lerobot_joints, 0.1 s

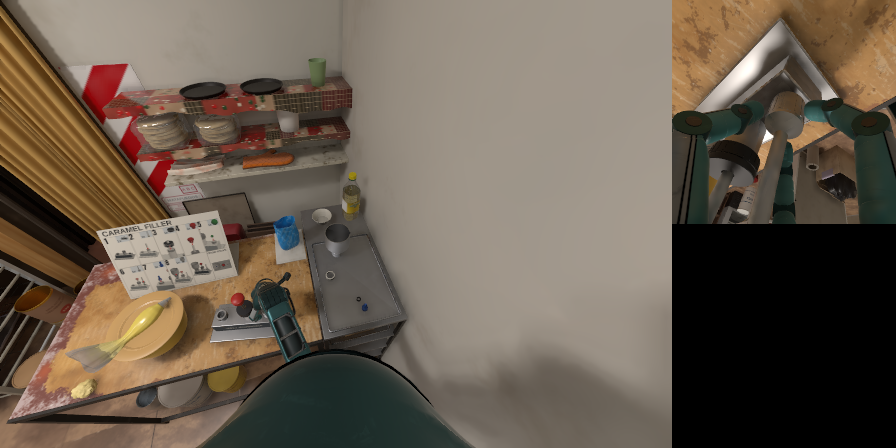R joints -31 4 99 5 -57 -169, 413 248 940, -2 24 -97, -91 -40 -8, 43, tips 0 -30 152, 26 15 153, -26 15 153. Torso joints 840. Base. Head 0 48. Camera 109 0 1733, 67 0 -74, 0 -100 0
{"j1.pos": -31.1, "j2.pos": 3.7, "j3.pos": 98.9, "j4.pos": 5.4, "j5.pos": -56.9, "j6.pos": -169.2, "grip.pos": 29, "thumb_x.pos": 0.0, "thumb_y.pos": -29.9, "thumb_z.pos": 152.2, "index_x.pos": 26.0, "index_y.pos": 15.0, "index_z.pos": 152.7, "middle_x.pos": -26.1, "middle_y.pos": 15.1, "middle_z.pos": 152.6, "t1.pos": 839.6, "forward.pos": 0.0, "left.pos": 0.0, "turn_left.pos": 0.0, "pan.pos": 0.1, "tilt.pos": 48.0}

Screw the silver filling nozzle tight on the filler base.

{"j1.pos": -31.0, "j2.pos": 3.5, "j3.pos": 98.8, "j4.pos": 5.6, "j5.pos": -56.4, "j6.pos": -169.2, "grip.pos": 29, "thumb_x.pos": 0.0, "thumb_y.pos": -30.4, "thumb_z.pos": 152.3, "index_x.pos": 26.2, "index_y.pos": 15.2, "index_z.pos": 152.7, "middle_x.pos": -26.4, "middle_y.pos": 14.9, "middle_z.pos": 152.5, "t1.pos": 839.6, "forward.pos": 0.0, "left.pos": 0.0, "turn_left.pos": 0.0, "pan.pos": 0.2, "tilt.pos": 48.0}
